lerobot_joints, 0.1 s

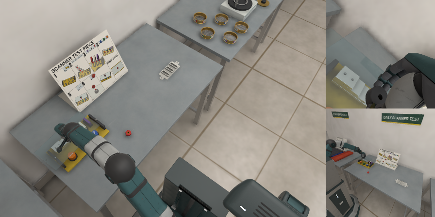R joints 95 37 87 19 -2, 13 -664 130, -2 0 -100, -7 -100 1, 29, tips 13 24 124, 21 67 125, 4 69 125. Torso joints 572. Base. Camera 194 10 1301, -45 -29 -85, -60 80 5
{"j1.pos": 95.3, "j2.pos": 37.1, "j3.pos": 86.5, "j4.pos": 19.1, "j5.pos": -1.7, "grip.pos": 30, "thumb_x.pos": 13.4, "thumb_y.pos": 24.1, "thumb_z.pos": 123.9, "index_x.pos": 20.9, "index_y.pos": 66.8, "index_z.pos": 124.9, "middle_x.pos": 4.0, "middle_y.pos": 69.5, "middle_z.pos": 125.2, "t1.pos": 571.7, "forward.pos": 0.0, "left.pos": 0.0, "turn_left.pos": 0.0}

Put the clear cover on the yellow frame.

{"j1.pos": 96.2, "j2.pos": 37.5, "j3.pos": 86.3, "j4.pos": 19.0, "j5.pos": -2.3, "grip.pos": 15, "thumb_x.pos": 16.4, "thumb_y.pos": 49.1, "thumb_z.pos": 116.9, "index_x.pos": 20.8, "index_y.pos": 51.7, "index_z.pos": 120.2, "middle_x.pos": 4.4, "middle_y.pos": 59.7, "middle_z.pos": 122.2, "t1.pos": 571.8, "forward.pos": 0.1, "left.pos": 0.0, "turn_left.pos": 0.0}
